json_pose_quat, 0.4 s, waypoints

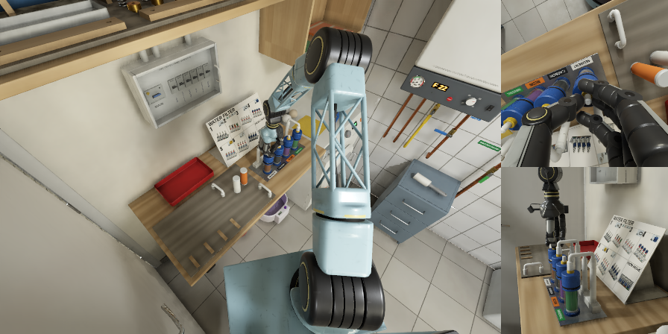R 776 -65 186, 0 0 -100, -18 98 0, 10, tips 0 -12 175, 30 -2 173, 0 22 179, -30 -3 173. Camera 14 189 1045, 61 -12 -78, -19 -98 0
{"arm": {"position": [0.776, -0.065, 0.186], "rotation": [0.002, -0.089, 0.996, -0.002], "gripper": 0.010, "thumb": [0.000, -0.012, 0.175], "index": [0.030, -0.002, 0.173], "middle": [0.000, 0.022, 0.179], "ring": [-0.030, -0.003, 0.173]}}

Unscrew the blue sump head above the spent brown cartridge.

{"arm": {"position": [0.773, -0.064, 0.186], "rotation": [0.002, 0.353, 0.936, 0.000], "gripper": 0.030, "thumb": [0.000, -0.025, 0.175], "index": [0.030, 0.020, 0.178], "middle": [0.000, 0.029, 0.178], "ring": [-0.030, 0.020, 0.177]}}
